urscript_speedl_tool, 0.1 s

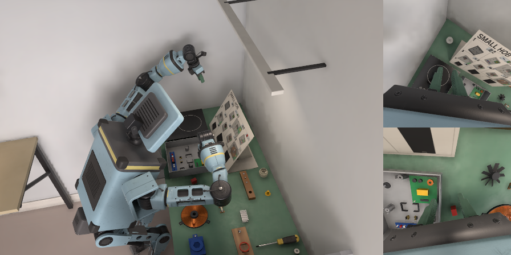R -18 1356 1138, 1 100 1, 45 0 -90, 50. L -28 1101 1583, 27 96 13, 47 -1 -88, 22. Base. Camera 1454, -5 68 73, 100 8 0

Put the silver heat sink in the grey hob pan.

speedl(in_tool([-0.051, 0.189, 0.001, 0.03, 0.03, -0.73]), a=5) # right
rq_move(139) # right
speedl(in_tool([0.000, 0.000, 0.000, 0.00, 0.00, 0.00]), a=5) # left
rq_move(204) # left
set_base([0.000, 0.000, 0.00])
